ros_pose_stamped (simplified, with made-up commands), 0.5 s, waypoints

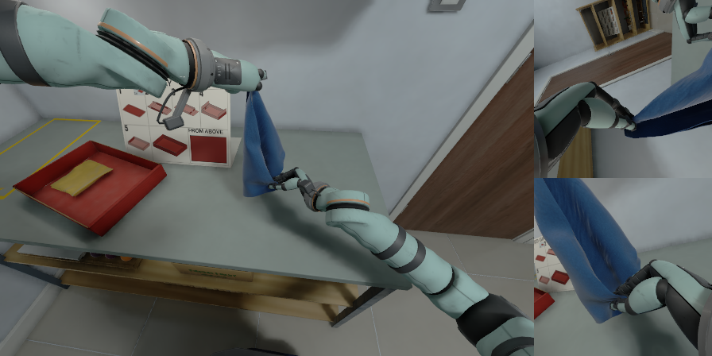R 523 54 922, 9 89 -44, 99 -12 -3, 0, tips 11 31 105, 18 41 105, 3 39 106. L 567 98 1151, 89 -3 -46, 0 100 -6, 0, tips 13 -33 106, 17 -44 106, 2 -40 106. Base. Head 8 36. Camera 178 13 1312, 67 11 -73, 14 -99 -3
right_pose: {position: {x: 0.5229, y: 0.0538, z: 0.9219}, orientation: {x: -0.639, y: -0.559, z: -0.386, w: 0.361}}
right_gripper: {position: 0.0000}
right_thumb: {thumb_x: 0.0115, thumb_y: 0.0307, thumb_z: 0.1055}
right_index: {index_x: 0.0182, index_y: 0.0411, index_z: 0.1052}
right_middle: {middle_x: 0.0027, middle_y: 0.0386, middle_z: 0.1060}
left_pose: {position: {x: 0.5666, y: 0.0981, z: 1.1509}, orientation: {x: -0.013, y: 0.856, z: -0.025, w: 0.517}}
left_gripper: {position: 0.0000}
left_thumb: {thumb_x: 0.0127, thumb_y: -0.0328, thumb_z: 0.1061}
left_index: {index_x: 0.0175, index_y: -0.0435, index_z: 0.1059}
left_middle: {middle_x: 0.0023, middle_y: -0.0404, middle_z: 0.1058}
base: {forward: 0.0000, left: 0.0000, turn_left: 0.000}
head: {pan: 0.138, tilt: 0.629}

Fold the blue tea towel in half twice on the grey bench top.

right_pose: {position: {x: 0.5192, y: 0.0261, z: 0.9230}, orientation: {x: -0.657, y: -0.585, z: -0.357, w: 0.315}}
right_thumb: {thumb_x: 0.0146, thumb_y: 0.0531, thumb_z: 0.0967}
right_index: {index_x: 0.0162, index_y: 0.0280, index_z: 0.0994}
right_middle: {middle_x: 0.0041, middle_y: 0.0319, middle_z: 0.1023}
left_pose: {position: {x: 0.5606, y: 0.1001, z: 1.1447}, orientation: {x: -0.102, y: 0.869, z: -0.037, w: 0.482}}
left_thumb: {thumb_x: 0.0151, thumb_y: -0.0591, thumb_z: 0.0965}
left_index: {index_x: 0.0161, index_y: -0.0272, index_z: 0.0991}
left_middle: {middle_x: 0.0042, middle_y: -0.0343, middle_z: 0.1023}
base: {forward: 0.0000, left: -0.0001, turn_left: 0.001}
